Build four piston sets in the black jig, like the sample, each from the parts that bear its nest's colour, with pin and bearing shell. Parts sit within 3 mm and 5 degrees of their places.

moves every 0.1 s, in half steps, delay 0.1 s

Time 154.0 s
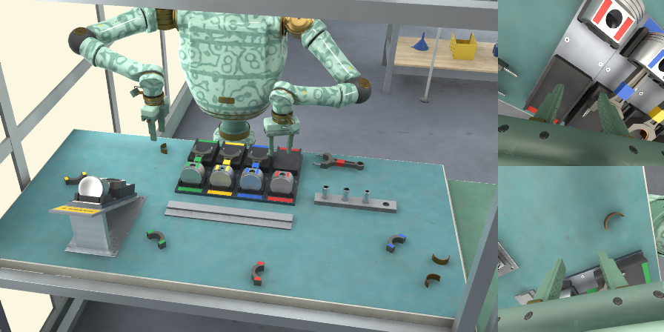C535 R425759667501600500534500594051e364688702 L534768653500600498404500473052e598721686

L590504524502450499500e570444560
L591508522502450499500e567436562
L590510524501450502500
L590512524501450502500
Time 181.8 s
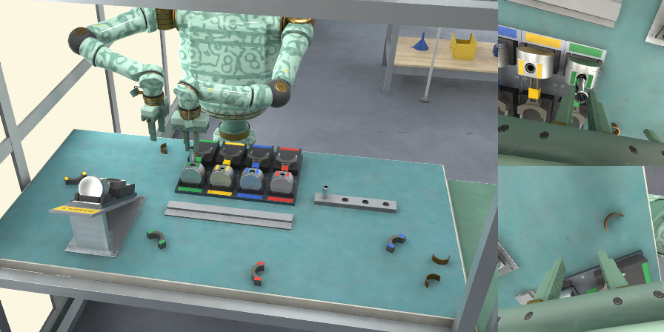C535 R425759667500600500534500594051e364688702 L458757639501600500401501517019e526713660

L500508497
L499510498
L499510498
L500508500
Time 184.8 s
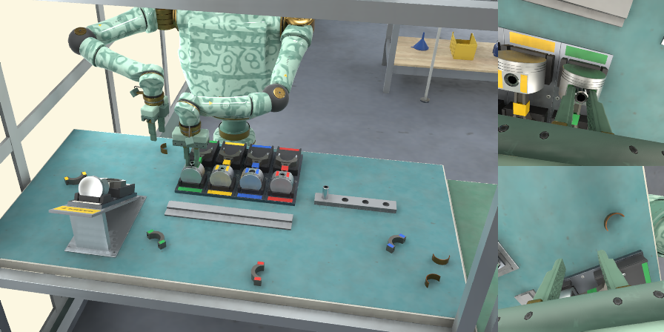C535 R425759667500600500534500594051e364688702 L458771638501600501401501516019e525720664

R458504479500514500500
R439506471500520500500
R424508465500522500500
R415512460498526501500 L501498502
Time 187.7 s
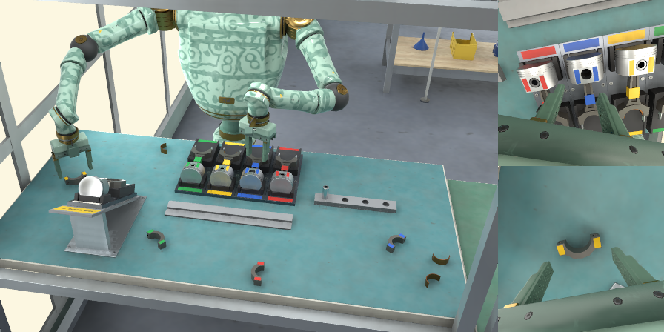C535 R358778639499600500586500551091e363696706 L511759633500600500415500553050e574719666

R491530515500502500500
R495528509
R498526504
R501518502
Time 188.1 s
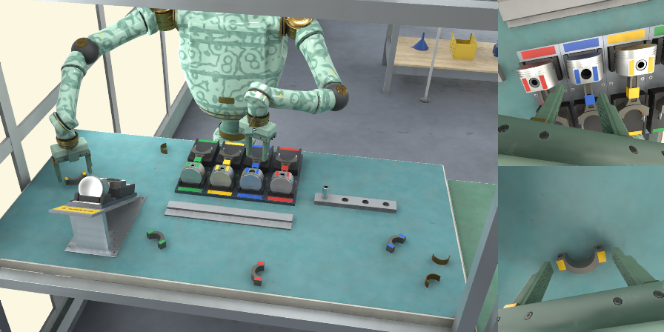C535 R356784641500600500587500550091e364699707 L511759633500600500415500553050e574719666

R501510502
hold
R500500500
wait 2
R500498500500500500465
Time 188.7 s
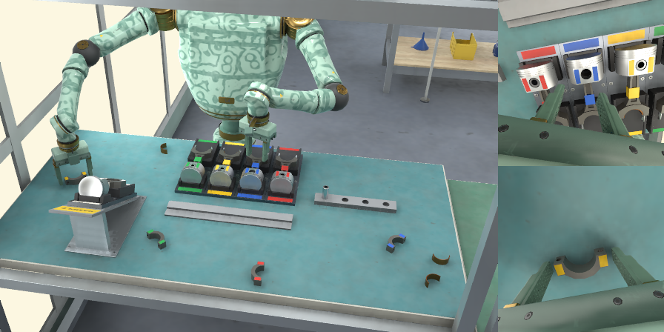C535 R357787641499600500587500550091e364701706 L511759633500600500415500553050e574719666

hold
hold
hold
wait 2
R504488502500498500500
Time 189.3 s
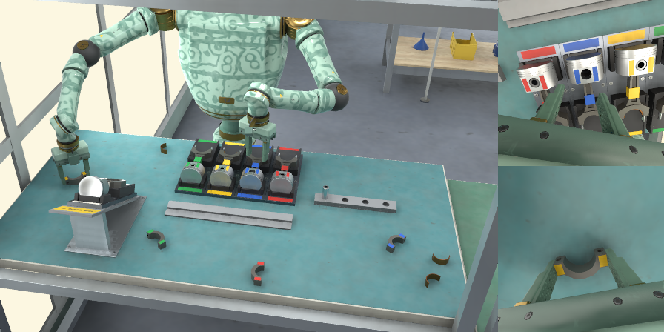C535 R356787641499600500587500550071e365701706 L511759633500600500415500553050e574719666

R514476505500492500500
R534470511500482500500
R558472518500470500500e482476519
R575472525500460500500e484476518
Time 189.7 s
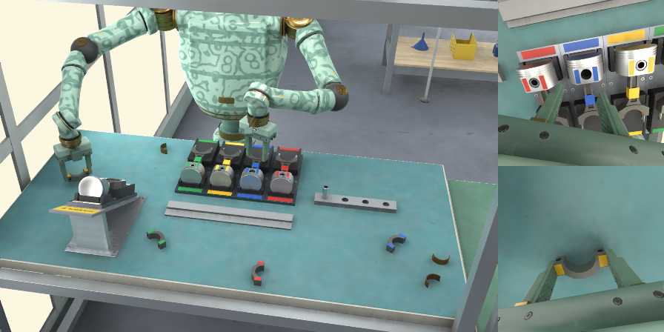C535 R360783642499600500583501556071e362698708 L511759633500600500415500553050e574719666

R587474526502454499500
R592474527502452499500
R592476530502452499500
R592476530500450497500
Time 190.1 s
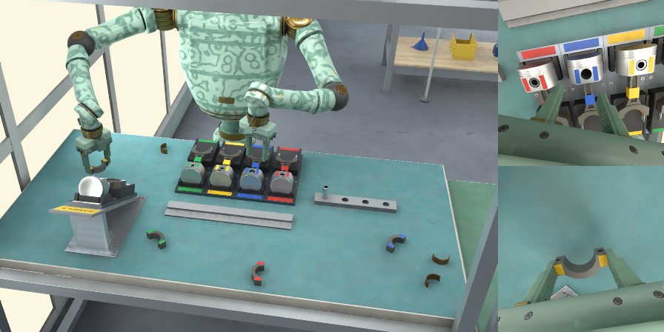C535 R375778647499600500564501577071e360694711 L511759633500600500415500553050e574719666

R593476528500450497500
R592478527500452500500
R593480528502450499500
R593480528502450499500
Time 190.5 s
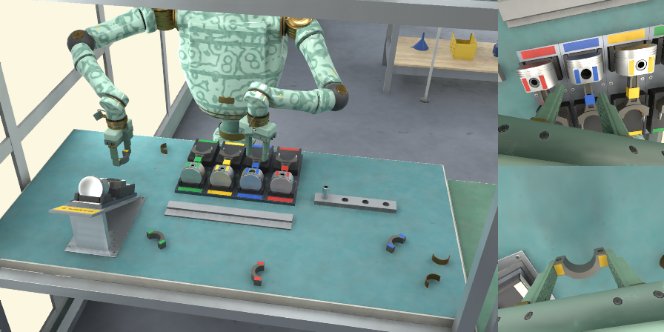C535 R398772653499600499528501596071e360694710 L511759633500600500415500553050e574719666

R593480528500452500500e522496463
R593480528500450500500
R593480528502450499500
R592482527502452499500
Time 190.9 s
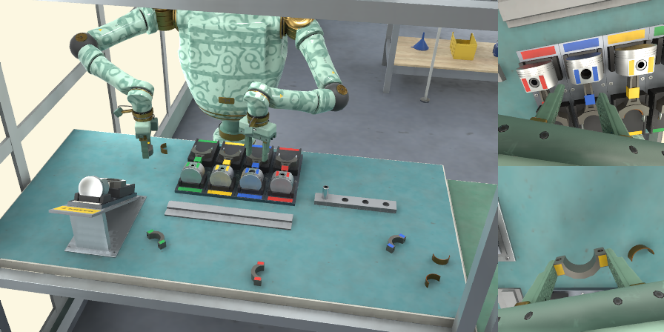C535 R418769659499600499490501599071e365693702 L511759633500600500415500553050e574719666

R591484528500452500500
R593490528500452500500
R593496528500450500500
R593500528502450499500
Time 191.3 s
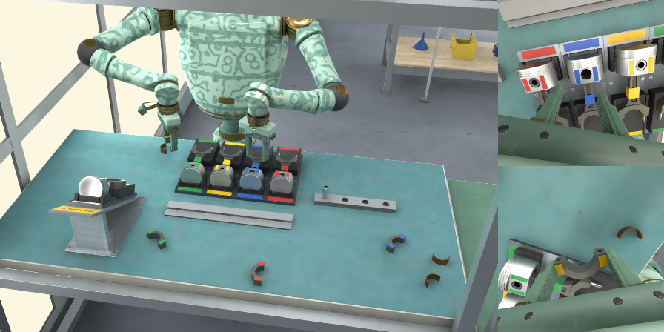C535 R439766665499600500454500589071e374694691 L511759633500600500415500553050e574719666

R593502528500450497500
R593502528499450498500
R592504530500452500500
R592504530500452500500
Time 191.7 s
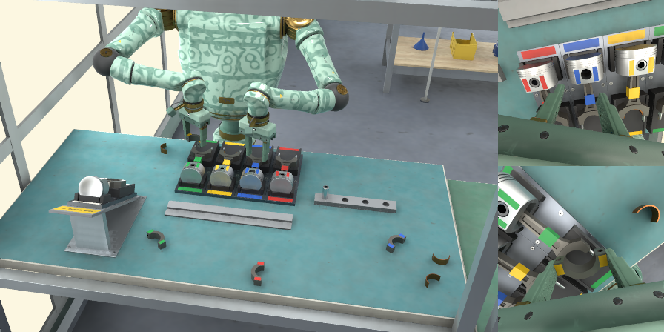C535 R459766671499600499424500565071e390698681 L511759633500600500415500553050e574719666

R593504528499452498500
R587504526499454498500
R578508525500458497500
R562516520500468497500
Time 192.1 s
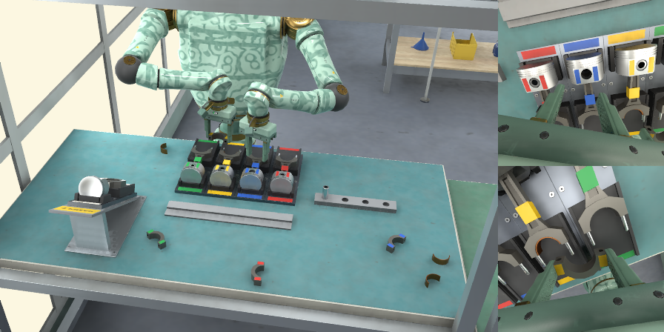C535 R479768676499600499406499534071e409701674 L511759633500600500415500553050e574719666

R540524512500478500500
R521526507
R507522502499496498500
R500512500
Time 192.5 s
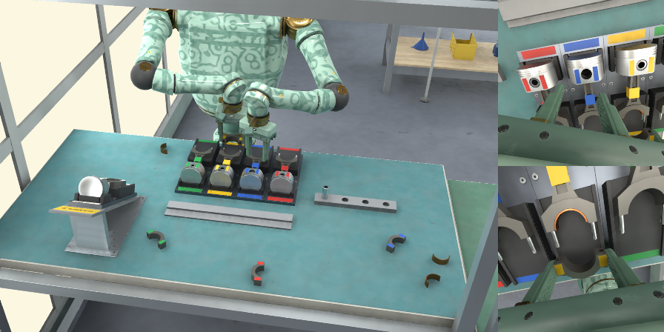C535 R489773679499600500401499517071e419706673 L511759633500600500415500553050e574719666

R498504501
hold
hold
hold
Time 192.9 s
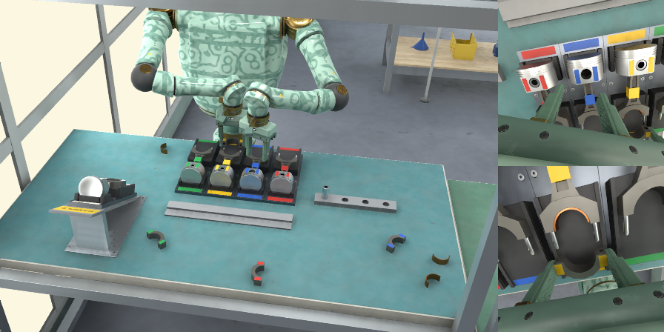C535 R489775679500600499401500516071e419707674 L511759633500600500415500553050e574719666

R499502498500502497500
R499506496499502496500
R499508496498502494500
R500508497
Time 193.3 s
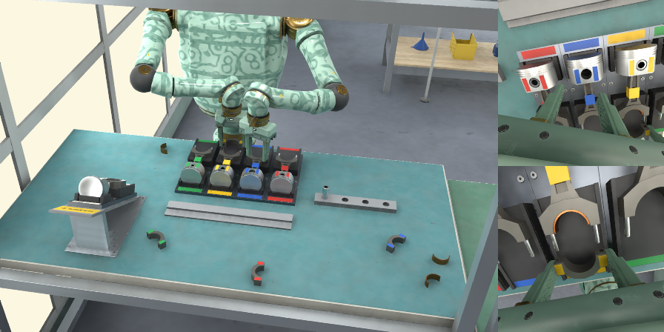C535 R489776679501600499401501517071e418708675 L511759633500600500415500553050e574719666

R499504498498500497500e492514509
R499502498499500498500e495510507
hold
R498500501
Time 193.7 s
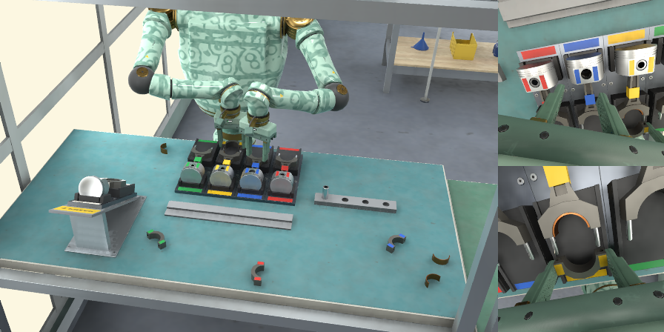C535 R489777678504600498402504517071e416711676 L511759633500600500415500553050e574719666

R499500498501500504500
R500502497502500509500
R501502494
R499500493
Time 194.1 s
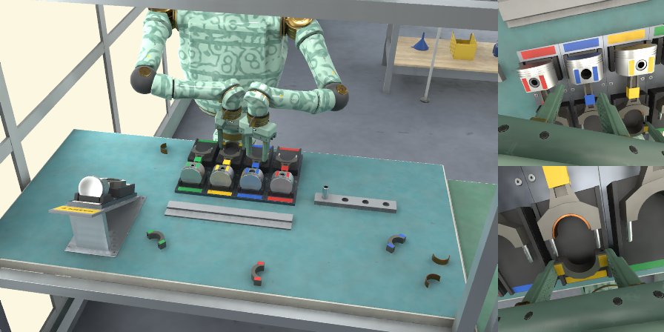C535 R489778677500600499401500517071e418710675 L511759633500600500415500553050e574719666

R498498491
R499498488
R499500488
R500498490
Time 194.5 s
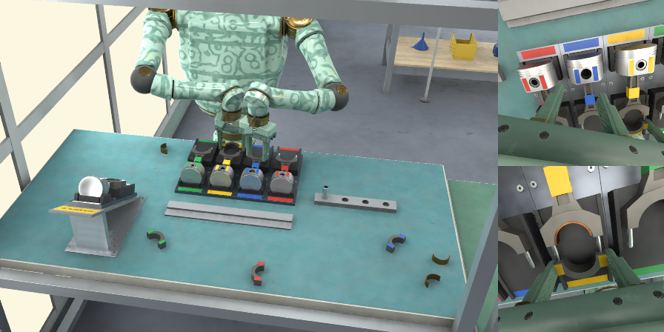C535 R488778675500600499401500517071e418710675 L511759633500600500415500553050e574719666

R498498491
R497498490
R497498490
R500498490
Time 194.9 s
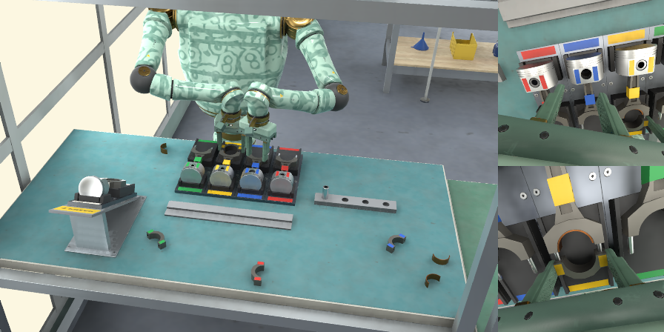C535 R488778673500600499401500517071e418710675 L511759633500600500415500553050e574719666

R500498490
R498498491
R497498490
R498498491
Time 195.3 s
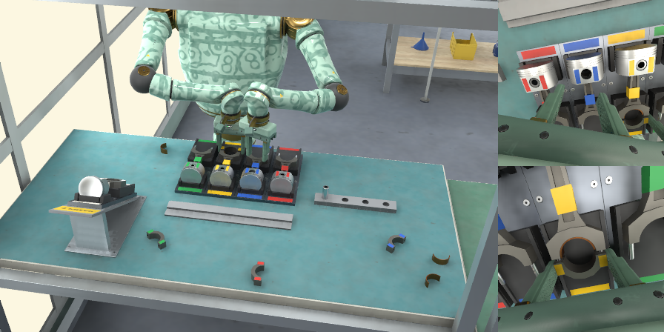C535 R488778671500600499401500517071e417709675 L511759633500600500415500553050e574719666

R499498496
hold
hold
Le506488495
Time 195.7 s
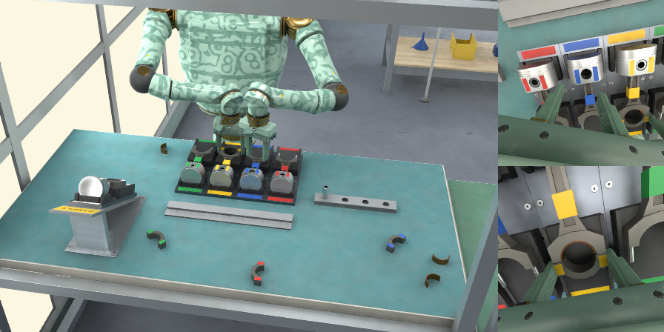C535 R488778670500600499401500517071e417709675 L511759633500600500415500553050e574719666

Le516464485
Le521446478
L500500503e518440478
Le514438479
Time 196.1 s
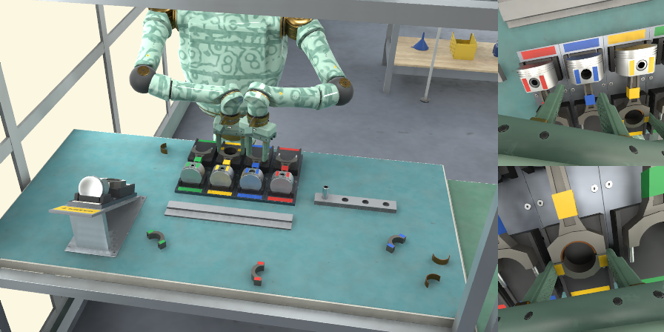C535 R488778670500600499401500517071e417709675 L511759633500600499415501553050e577713663

L501498502501500502500e512438480
L501498502e508436481
Le502436483
R500498500 Le498436484
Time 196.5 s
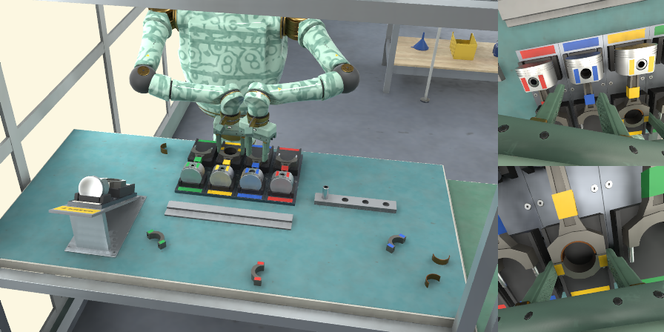C535 R488778670500600499401500517071e417709675 L511759633500600499415500553050e579699659

L501500502e496448488
hold
hold
L501498502502500499500
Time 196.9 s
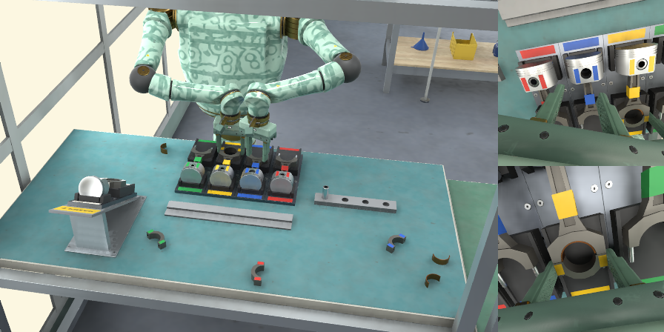C535 R488778670500600499401500517071e417709675 L511759633500600499415500553050e579689656

L500498500
R500500500500500500517 L498500501500500500500
L498500501
hold
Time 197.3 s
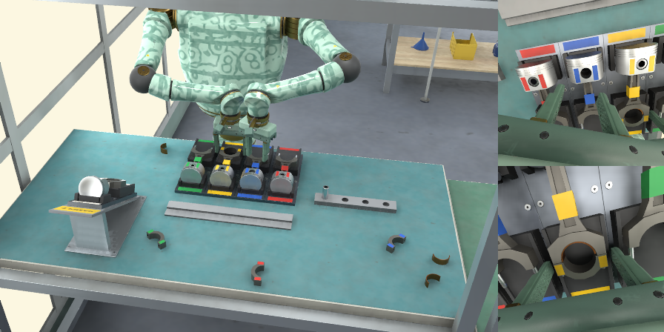C535 R488778669500600499402500517088e417709675 L511759633500600500415500553050e579689656

hold
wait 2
R500490500
R500482500
R498470501
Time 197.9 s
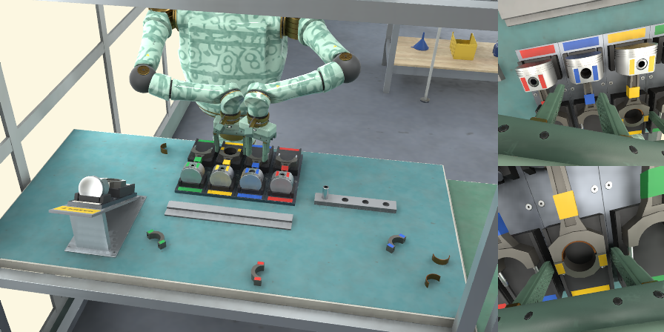C535 R488777669500600499402500517088e417709675 L511759633500600500415500553050e579689656

R498464501
R501470502501500502500
R500480500503500500500
R500490500
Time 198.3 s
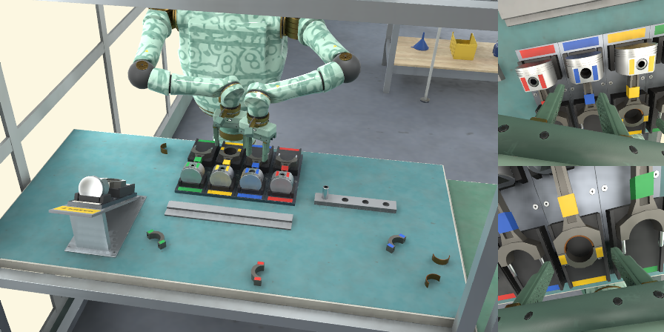C535 R488770670499600499402500517088e417704673 L511759633500600500415500553050e579689656

hold
hold
hold
B500501499
B499505495
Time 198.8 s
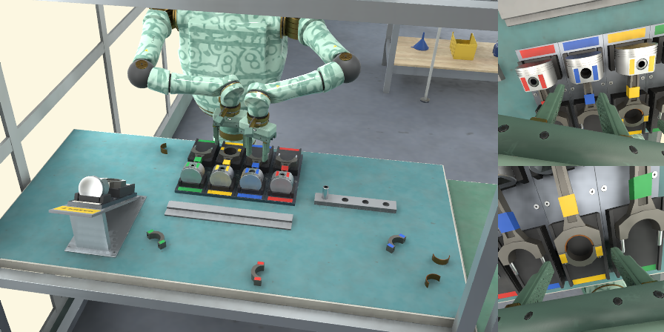C535 R488769669500600500402500517088e417704673 L511759633500600500415500553050e579689656

B498510490
B497516485
B497521480
B496526474
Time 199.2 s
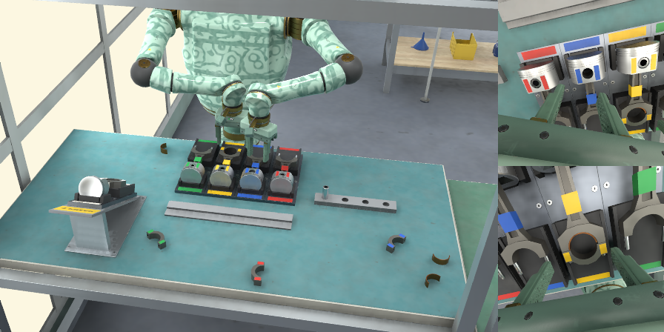C535 R489769670500600500402500520088e419704675 L512759633500600500417500555050e580689654

B496531470
B495536466
B494539462
B494542459
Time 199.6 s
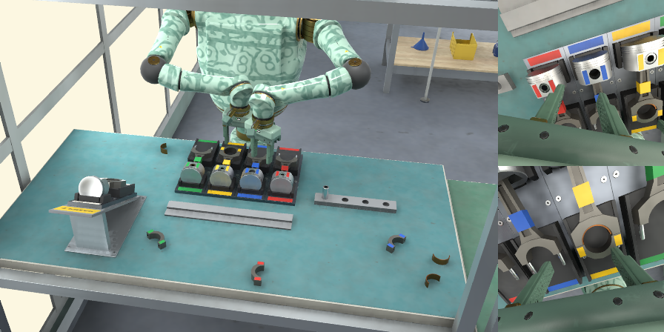C535 R497770669500600500405500530088e426704681 L516759630500600500423500563050e585689645

B494545456
B494548453
B494550452
B493551451
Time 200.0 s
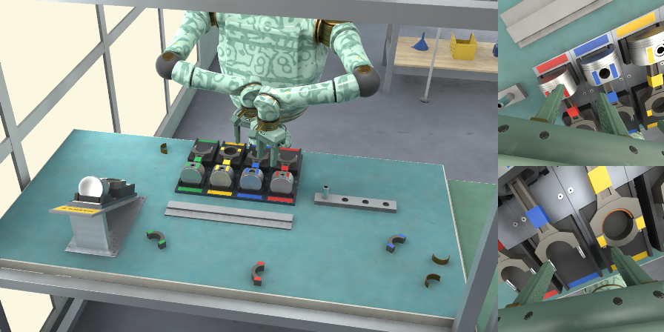C535 R505769668500600500409500541088e437704689 L519759627500600500431500572050e590689633

B493551450
B494551451
B494551451
B494549452
